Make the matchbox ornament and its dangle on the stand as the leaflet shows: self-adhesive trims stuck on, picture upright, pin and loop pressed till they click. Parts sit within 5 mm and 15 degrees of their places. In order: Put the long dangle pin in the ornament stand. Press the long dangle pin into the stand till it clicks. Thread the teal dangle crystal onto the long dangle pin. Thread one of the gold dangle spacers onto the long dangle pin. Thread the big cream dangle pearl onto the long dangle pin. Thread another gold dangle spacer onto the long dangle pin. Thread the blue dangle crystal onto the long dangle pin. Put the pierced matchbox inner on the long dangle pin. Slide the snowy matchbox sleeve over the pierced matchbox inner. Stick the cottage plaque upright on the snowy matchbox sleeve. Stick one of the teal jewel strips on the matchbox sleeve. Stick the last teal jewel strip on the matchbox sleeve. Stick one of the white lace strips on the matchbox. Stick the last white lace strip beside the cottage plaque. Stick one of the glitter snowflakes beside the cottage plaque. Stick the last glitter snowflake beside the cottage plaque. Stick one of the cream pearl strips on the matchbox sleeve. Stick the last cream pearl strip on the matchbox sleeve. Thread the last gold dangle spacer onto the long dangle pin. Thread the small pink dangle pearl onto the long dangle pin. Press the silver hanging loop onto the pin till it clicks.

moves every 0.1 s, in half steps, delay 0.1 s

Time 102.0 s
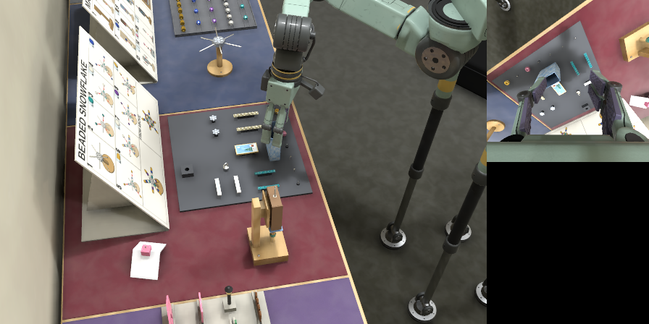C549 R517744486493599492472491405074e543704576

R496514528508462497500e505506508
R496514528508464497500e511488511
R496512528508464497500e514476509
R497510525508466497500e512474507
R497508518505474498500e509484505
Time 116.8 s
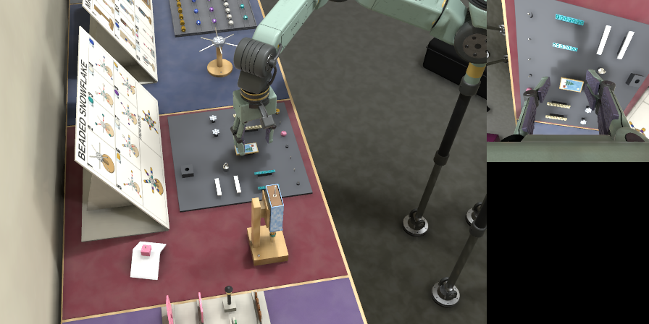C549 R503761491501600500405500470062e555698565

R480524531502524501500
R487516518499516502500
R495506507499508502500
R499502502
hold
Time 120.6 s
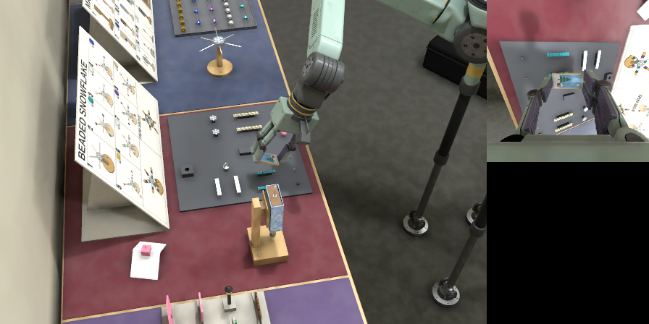C549 R516754473453588492414452484053e557691566

R539478438492500538500e483510449
R537478441494500538500e481512442
R533480442494500538500e485502432
R528482442494500538500e490492426
R523484445494500538500
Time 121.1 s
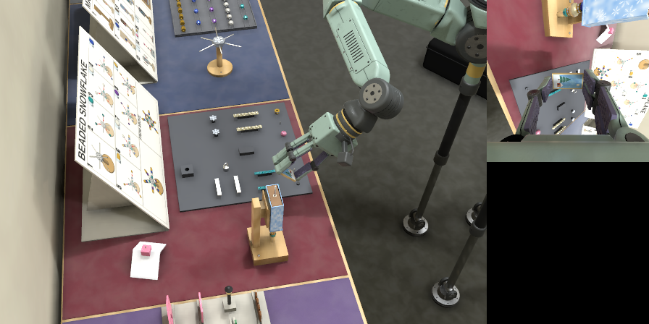C549 R525748457426566487435425489053e553691550

R518486447494500538500
R511488449493500540500
R507490449492500538500
R504492450494500538500e508494416
R501494453494500538500e513498415
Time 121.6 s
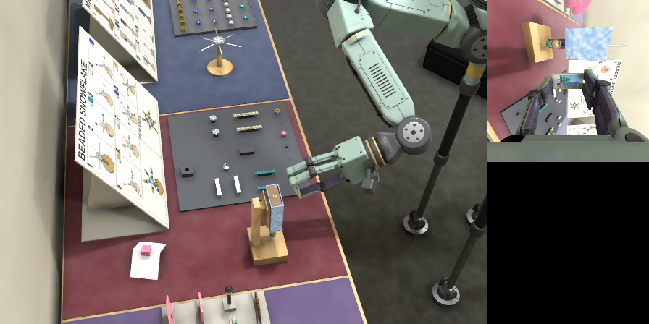C549 R529745443408535484465406494053e553691529

R498492454493500540500
R495494456492500538500
R493496461495500530500
R489498472496500522500e513502454
R487498484e513486471
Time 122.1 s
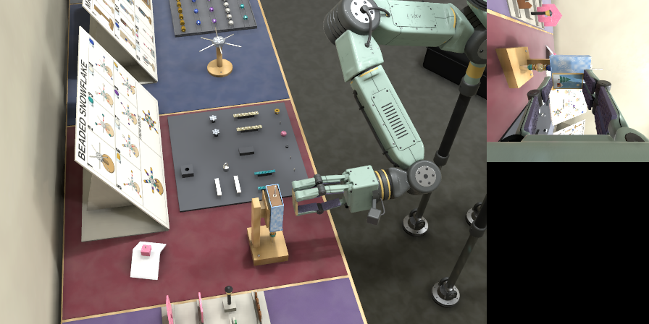C549 R528744432402504483496400499054e557694511

R489498494e509484488
R494500498500500500500e503492497
R498500499e503496499
R500500500
hold
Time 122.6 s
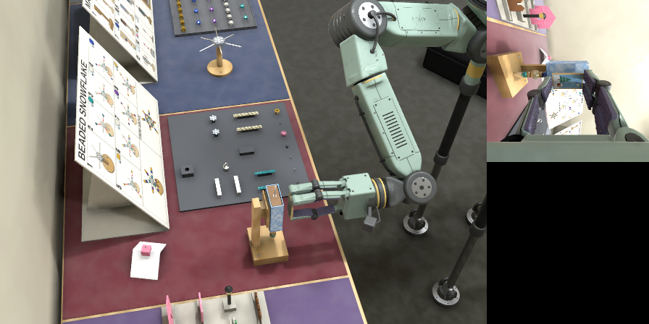C549 R526743430401500483500400500053e558691509

hold
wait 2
R494500500
R488500498
R482500497
R479498499
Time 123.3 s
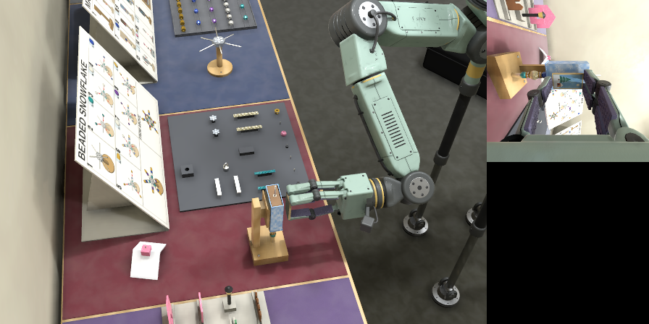C549 R524743430401500483500400500053e558692510

R483498500
R488500498
R493500497
R496500499
R497500501
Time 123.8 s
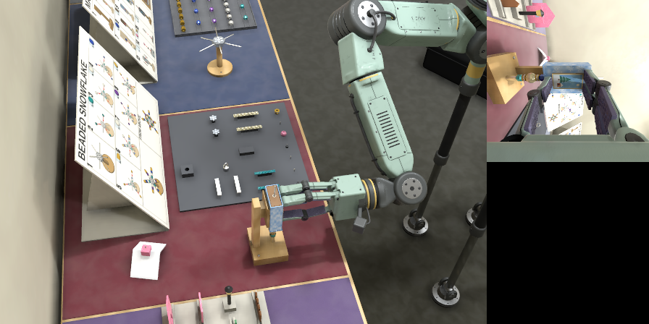C549 R521743429401500483500400500054e558691510

hold
hold
R498500499500500500500
hold
hold
R497500501500500500514
R497500501500500500510
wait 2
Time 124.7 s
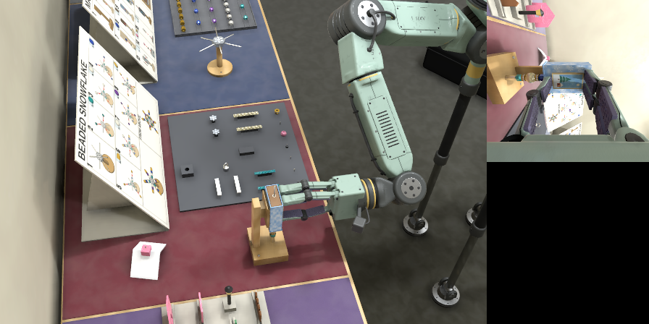C549 R520743430401500483500400500061e557691511

hold
hold
R506502500
R515502501
R525502507501500496500
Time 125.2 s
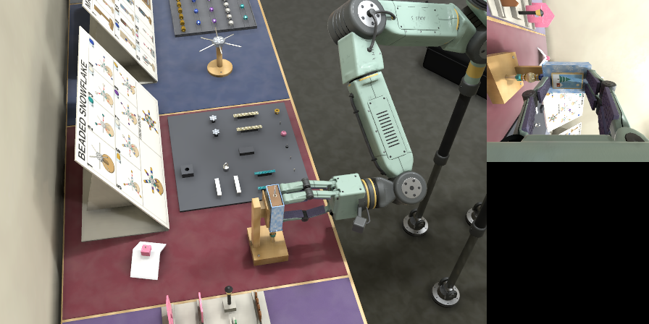C549 R522743430402500483500400500064e558691510

R535500515502500490500
R532502527503500482496
R516504536504500474500
R505506543506500466500
R501508543508500462500
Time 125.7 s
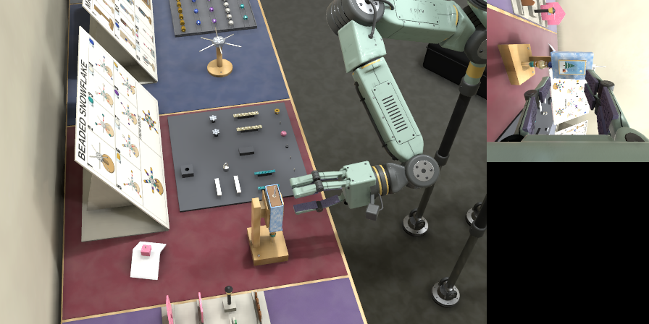C549 R527744437403519483481402497060e556687520

R503508544508500462500
R503508544505500464500e489502579
R501508543505502464500e482530581
R498510540507502464500e480546576
R495512536507500464500e486538570
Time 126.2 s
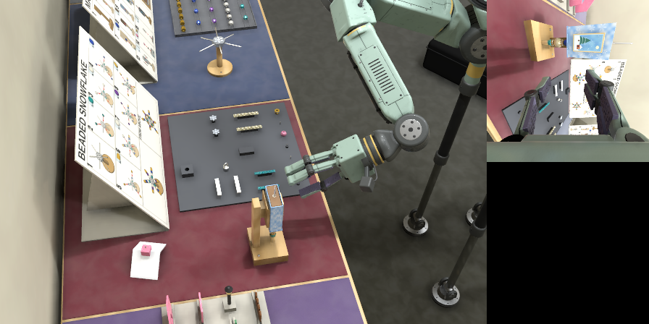C549 R528747449415551485450414491060e553690540

R492514533505500464500
R491516531505500464500
R487518527507500464500
R484520524507500464500
R482522519505500464500
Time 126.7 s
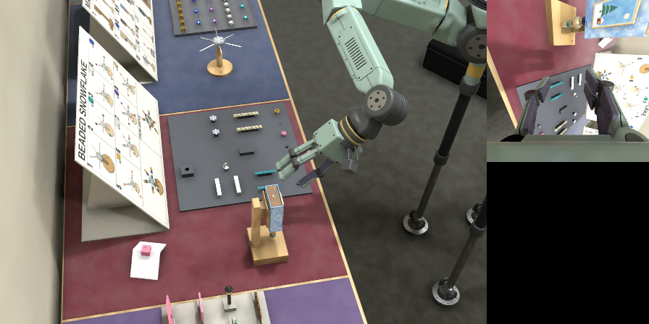C549 R525751456436576489425435487060e553694552

R478524517506500462500
R477526515505500464500
R475526516507500464500
R477528517508500462500
R477524515507500464500e495514490
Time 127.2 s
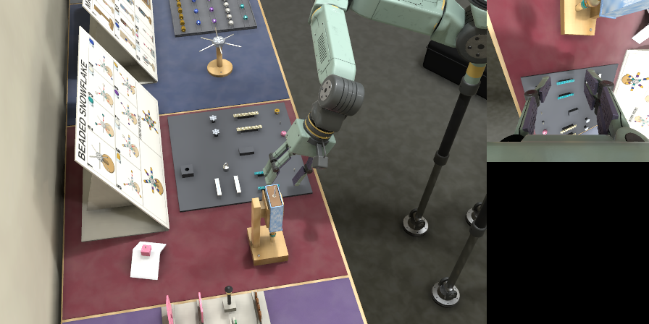C549 R519757461465594494408465484060e551701554

R478524513505500464500e494516483
R478522513505500465500
R478524513506500466500
R481520510506500472500
R488514508503500480500
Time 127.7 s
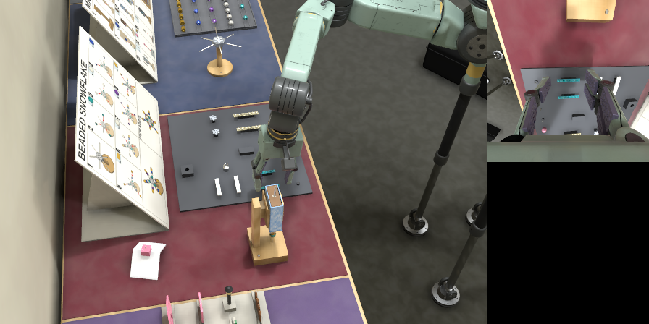C549 R514763464496600499402496482060e550706548

R494508504502500490500
hold
R500500500
hold
hold
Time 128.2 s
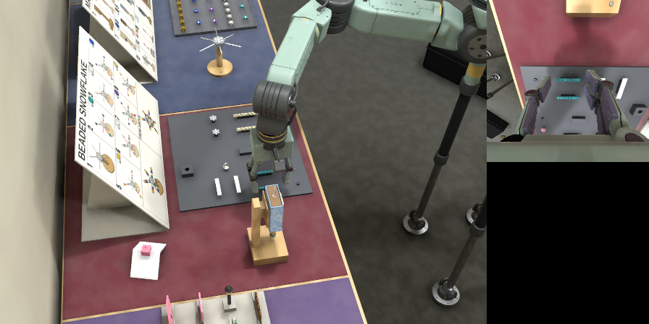C549 R513764464500600500402500482060e549707547

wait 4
R500508500
R500516500
R500522500
R498522499
R500516500
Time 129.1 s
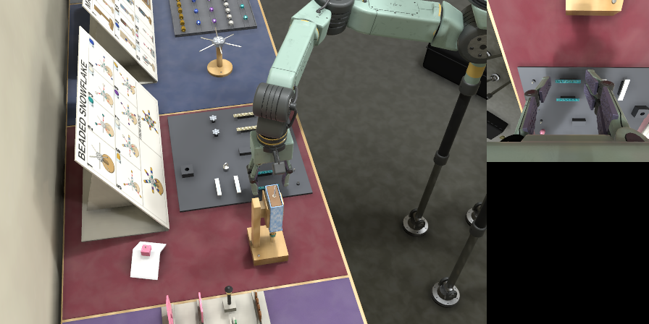C549 R513768464500600500402500482060e549709547

R500510500
hold
hold
hold
R500500500500500500486
hold
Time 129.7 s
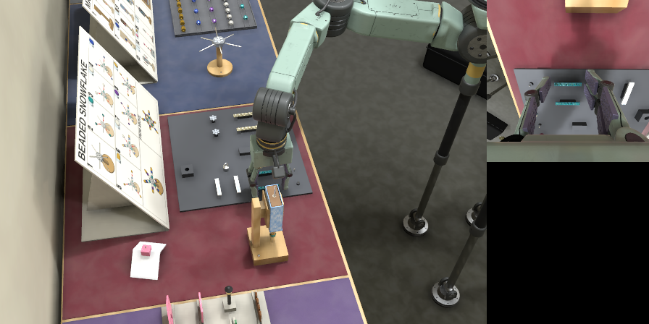C549 R513769464500600500402500482060e549710547

hold
hold
hold
hold
R500490500499500502500
R503478499499500504500
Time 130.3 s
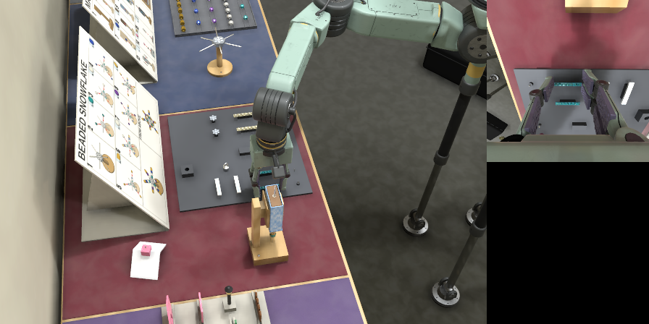C549 R513769464500600500402500482049e549709547

R509470493498502516500
R516468487496502526500
R522468483494500532500
R524468481493498536500
R524472481493500536500
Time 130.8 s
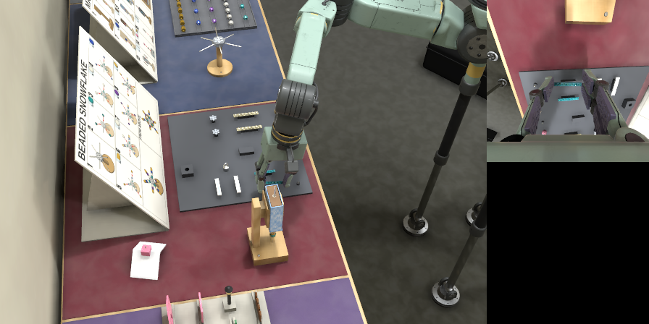C549 R516762461480598497404479483049e551701552

R523472479493500536500
R522474481495500536500
R522472481495500536500
R524472481495500536500
R522474481493500536500
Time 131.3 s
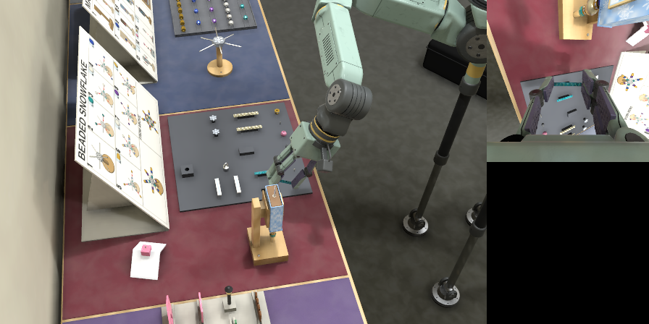C549 R522754456449585491416448485049e553692551

R521476478494500538500e498498478
R518476475495500536500e492514471
R518478470495500536500e493510461
R515482467495500536500
R512484462494500538500
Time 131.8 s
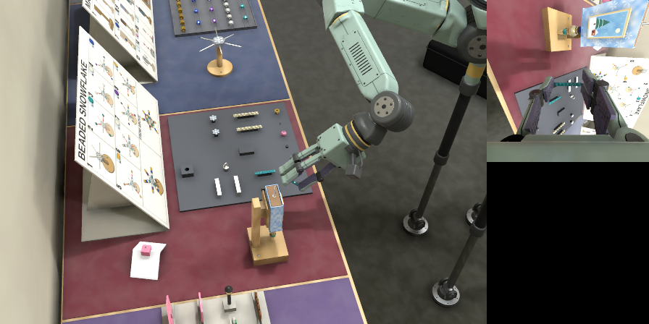C549 R527748450424563487438423489049e552692543

R507484458492500538500
R504486455492500538500
R505490448494500538500e510490418
R503492446495500536500e514492413
R502490445495500536500
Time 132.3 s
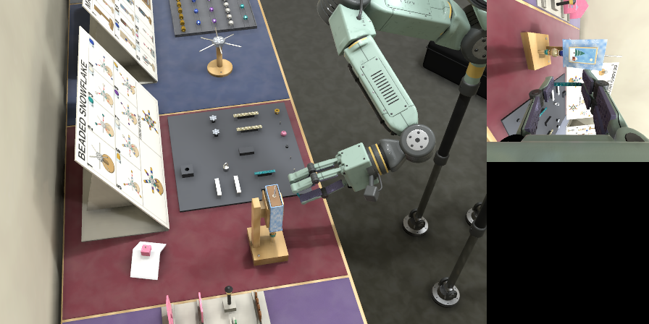C549 R529744438407533484468406494049e554690523

R499492446495500536500
R498494448493498536500
R495494456494498528500e519508439
R491494469497500520500e517502455
R489496483498500510500
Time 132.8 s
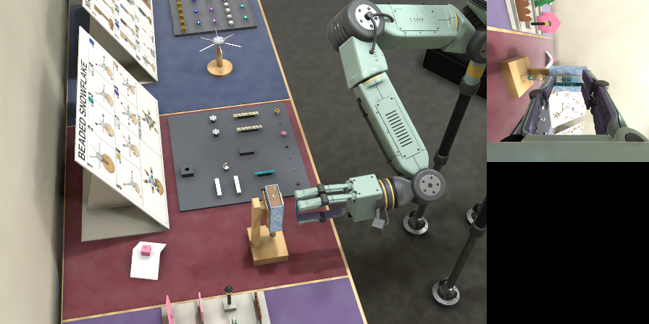C549 R528742425402503483497400500049e559693506

R489500494
hold
hold
hold
hold
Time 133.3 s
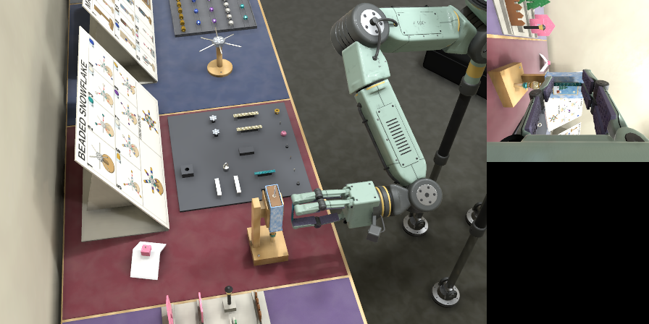C549 R527742424401501483499400500049e559694505

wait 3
R494502498
R488502498499500502500
R482502495
R480502497
R482500497
R488500498
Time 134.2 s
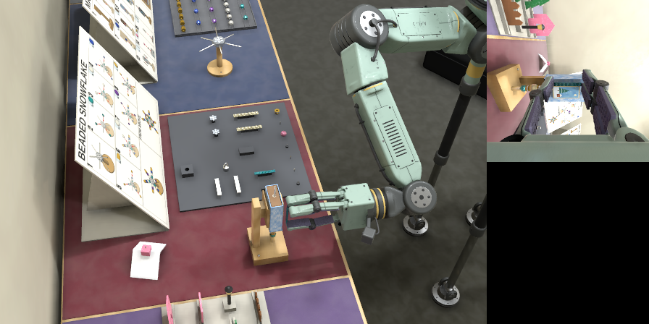C549 R523743423401500483500400500049e558694506

R494500498
R496500499
hold
hold
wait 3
R497500501500500500514
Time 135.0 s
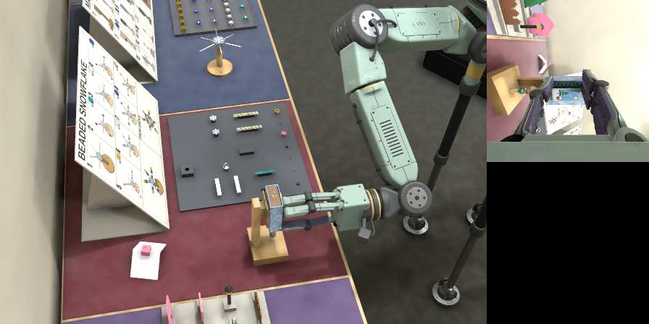C549 R522743422401500483500400500049e558695506

R497500501500500500510
hold
R498500499
hold
hold
R504500500
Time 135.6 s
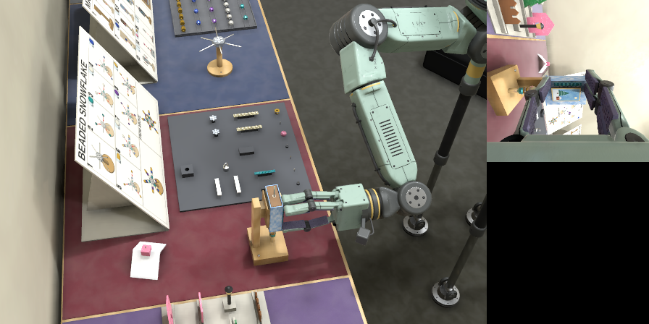C549 R521743423401500483500400500060e558694506

R513500501
R524500509501500496500
R535502520504500491500
R532504534503500482500
R516506547504500474500
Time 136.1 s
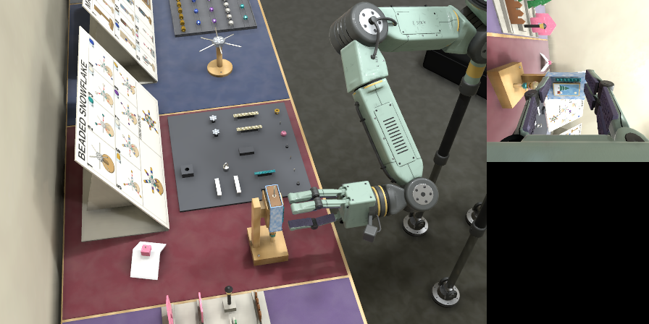C549 R527743425402505483496400499060e558693508

R502508556506500466500
R498508557507500464500
R500510556506500462500
R500510556506502462500
R498510555507502464500e487510585
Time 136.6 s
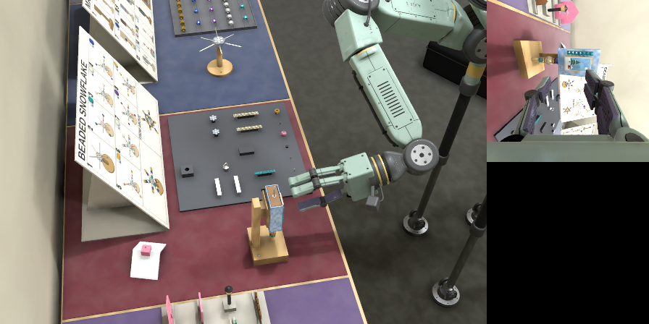C549 R528745440408536483465407494059e555687529

R497512554507500464500e486524587
R493514553505500464500e494520579
R490514550505500464500
R487516546508500462500
R483518545508500462500
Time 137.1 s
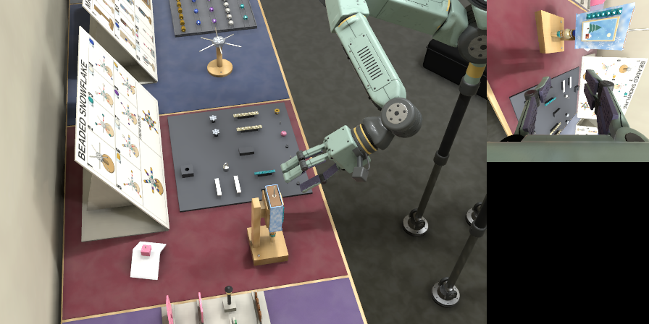C549 R527748453425564487437423489059e553691549

R482520542505500464500
R479522539505502464500
R475524538507502464500
R474526535507500464500
R473526537505500464500
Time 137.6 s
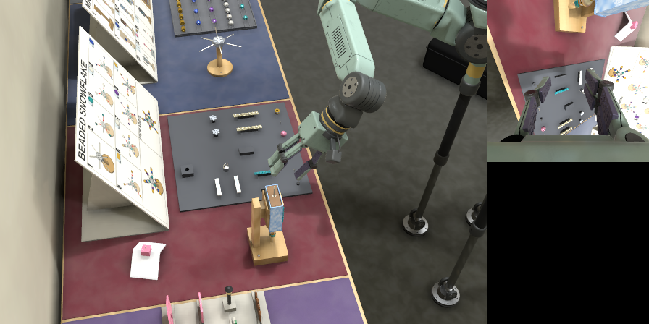C549 R521754464450586492415449485060e554696560

R471526536505500464500
R471526536505500464500
R474526535507500464500
R474524535507500464500e495514492
R475522533506500466500e494512487
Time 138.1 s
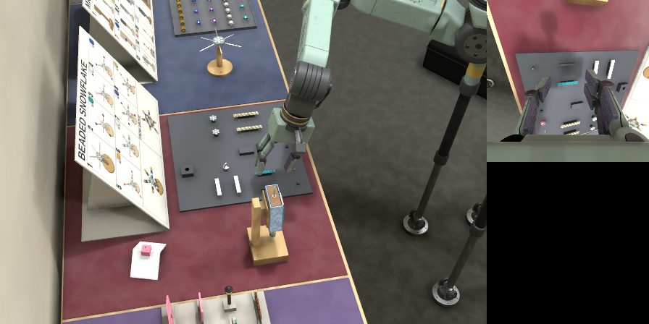C549 R514761473481598497403481483060e553702561

R479518528504500472500
R487514518503500480500
R494508511502500490500
hold
hold
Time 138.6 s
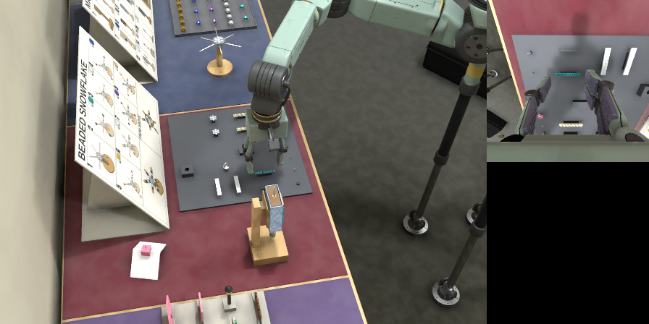C549 R510764478500600499402500483060e552705559

hold
hold
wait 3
R500508500
R500516500
R500522500
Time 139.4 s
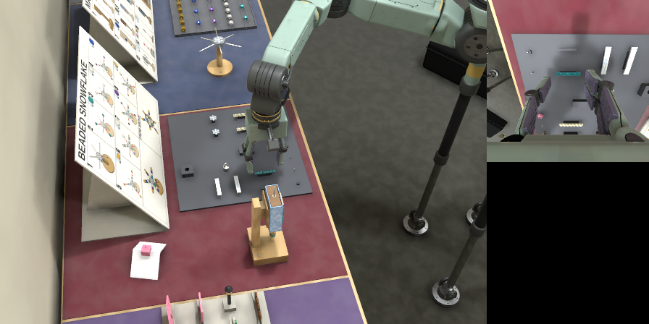C549 R510765479500600500402500483059e551706559

R500522500
R500516500
R498508499
hold
R500500500
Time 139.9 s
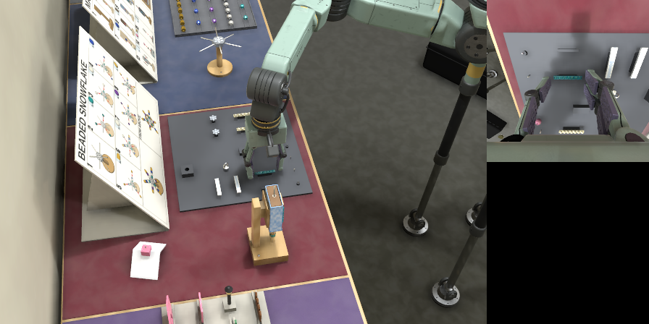C549 R510769478500600500402500483060e551707559

hold
R500500500502500501486
hold
hold
hold
hold
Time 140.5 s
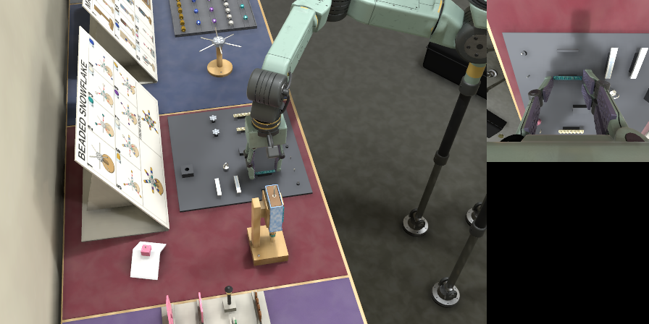C549 R510769478500600500402500483050e551707559

hold
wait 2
R500490500499500502500
R503480497499500504500
R512470485496500516500
R520468475496500526500
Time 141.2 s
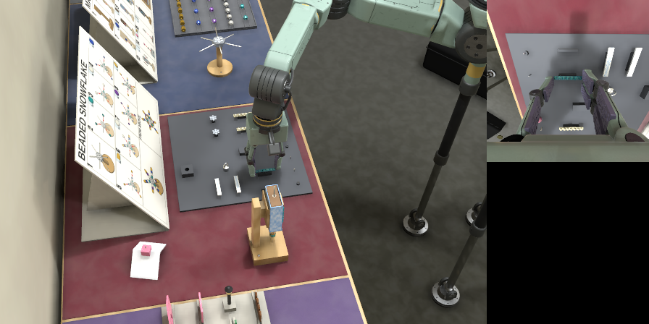C549 R511766477495600499402495483049e552705560

R525468469495500535500
R525470467494500534500
R526472465493500536500
R526472465493500536500
R526472465492500538500
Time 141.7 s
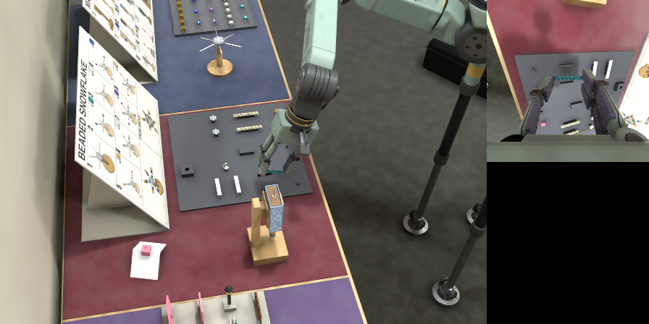C549 R518758469463593494409463484049e554695561

R526472465493500536500
R526474465493498536500
R524474464495498536500e496492471
R522474465495500536500e489512468
R520476465495500536500e490506460
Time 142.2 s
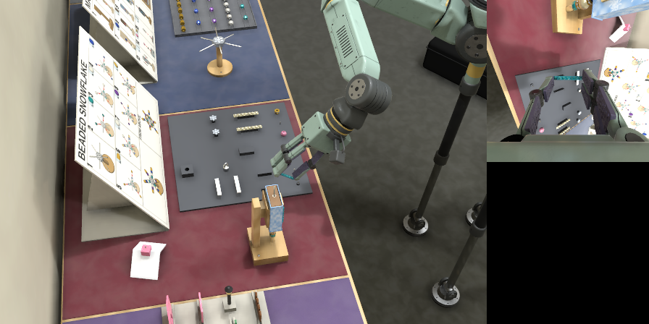C549 R524751460435575489426434487049e554691556

R517478466494500538500
R515480467492500538500
R511484466493500536500
R507486464495500536500
R505488465494500538500
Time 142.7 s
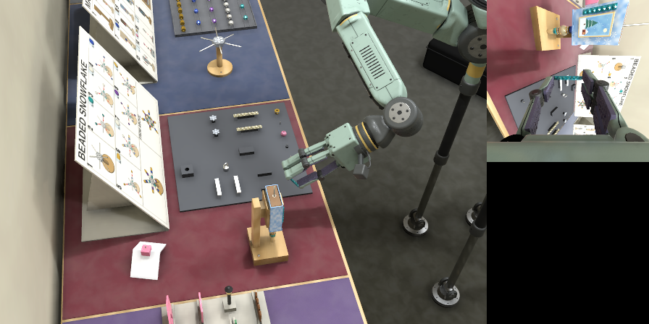C549 R528746451414549485452413491049e553689542

R503490465494500538500
R498490465492500538500e508492428
R496492464493500536500
R496490464495500536500
R495494468495500535500
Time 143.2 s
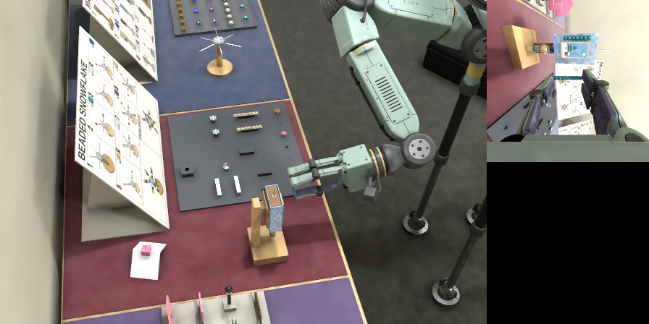C549 R527743441403516483484401497049e555690524

R491496473496500528500
R488496481497500520500
R487496489498500512500
R491500496499500504500
R494500498
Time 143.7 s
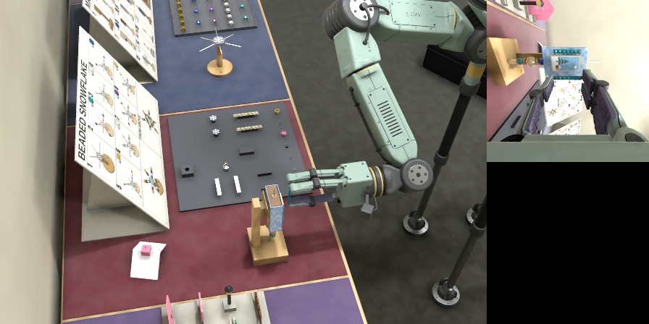C549 R525742437401500483500400500049e555693517

hold
hold
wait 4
R494500500
R488500498
R484500498
